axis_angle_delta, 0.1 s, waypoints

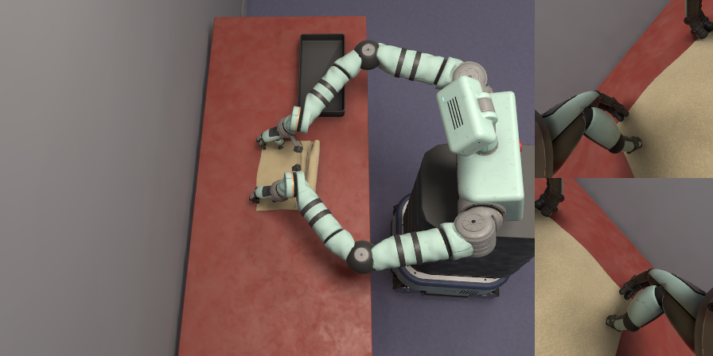R 711 -103 812, 1 0 -100, 100 -2 1, 39, tips 12 14 104, 17 65 105, 3 66 105. L 714 86 813, 1 0 -100, -100 2 -1, 40, tips 13 -13 105, 18 -65 105, 3 -66 106. Base. Camera 519 720 2528, 11 -38 -92, -99 -9 -8

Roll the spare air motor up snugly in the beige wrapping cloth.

right position: -0.1 0.0 -0.4; rotation: -0.54 0.71 0.45 0.1; gripper: 3.9; thumb: 0.0 0.0 0.0; index: 0.0 0.0 0.0; middle: 0.0 -0.1 0.0
left position: 0.0 0.0 -0.4; rotation: -0.38 0.93 0.02 0.1; gripper: 4.0; thumb: 0.0 0.0 0.0; index: 0.0 0.0 0.1; middle: 0.0 0.0 0.0
base: 0.0 0.0 0.0
